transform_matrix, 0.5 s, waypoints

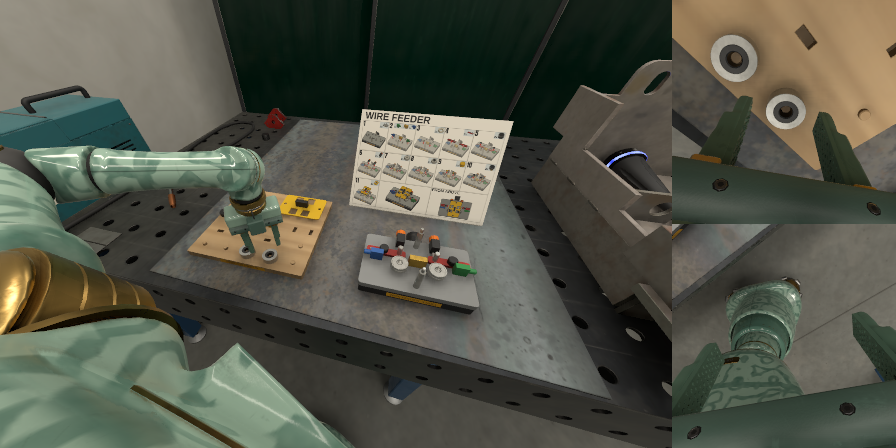R 335 -195 333, 0 0 -100, 0 -100 0, 110. L 344 404 72, 1 0 -100, 84 -54 1, 53. Base. Head 35 44. Camera 146 47 495, 59 41 -70, 57 -82 0
right matrix: 1.000 0.000 -0.002 0.335 0.000 -1.000 0.001 -0.195 -0.002 -0.001 -1.000 0.333; gripper: 0.110
left matrix: 0.544 0.839 0.008 0.344 0.839 -0.544 -0.002 0.404 0.002 0.008 -1.000 0.072; gripper: 0.053
base: 0.000 0.000 0.000
head: 0.611 0.769

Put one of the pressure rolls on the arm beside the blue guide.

right matrix: 1.000 -0.001 -0.001 0.334 -0.001 -1.000 0.000 -0.195 -0.001 0.000 -1.000 0.332
left matrix: 0.541 0.841 0.004 0.321 0.841 -0.541 0.005 0.455 0.007 0.001 -1.000 0.059
base: 0.000 0.000 -0.001
